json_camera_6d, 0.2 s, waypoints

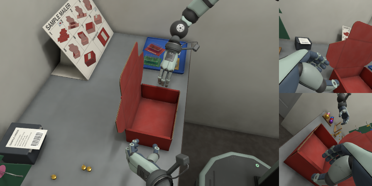R 114 -52 905, -9 75 65, -36 58 -73, 44, tips 12 11 105, 17 68 106, 3 68 106, -10 68 102. L 17 150 637, 18 -36 91, 98 16 -13, 40, tips 13 -13 104, 18 -66 105, 4 -66 105, -11 -66 102. Base. Camera 1504, 2 -68 -73
{"right": {"position": [0.114, -0.052, 0.905], "rotation": [0.929, 0.300, -0.217, -0.359, 0.583, -0.729], "gripper": 0.044, "thumb": [0.012, 0.011, 0.105], "index": [0.017, 0.068, 0.106], "middle": [0.003, 0.068, 0.106], "ring": [-0.010, 0.068, 0.102]}, "left": {"position": [0.017, 0.150, 0.637], "rotation": [0.101, -0.918, -0.383, 0.978, 0.162, -0.131], "gripper": 0.040, "thumb": [0.013, -0.013, 0.104], "index": [0.018, -0.066, 0.105], "middle": [0.004, -0.066, 0.105], "ring": [-0.011, -0.066, 0.102]}, "base": [0.000, 0.000, 0.000]}

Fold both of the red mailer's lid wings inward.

{"right": {"position": [0.113, -0.062, 0.908], "rotation": [0.882, 0.287, -0.374, -0.472, 0.522, -0.710], "gripper": 0.044, "thumb": [0.013, 0.011, 0.105], "index": [0.018, 0.068, 0.106], "middle": [0.003, 0.069, 0.105], "ring": [-0.011, 0.069, 0.102]}, "left": {"position": [0.017, 0.149, 0.638], "rotation": [0.101, -0.918, -0.383, 0.978, 0.162, -0.131], "gripper": 0.040, "thumb": [0.013, -0.013, 0.104], "index": [0.018, -0.066, 0.105], "middle": [0.003, -0.066, 0.105], "ring": [-0.011, -0.066, 0.102]}, "base": [0.000, 0.000, 0.000]}
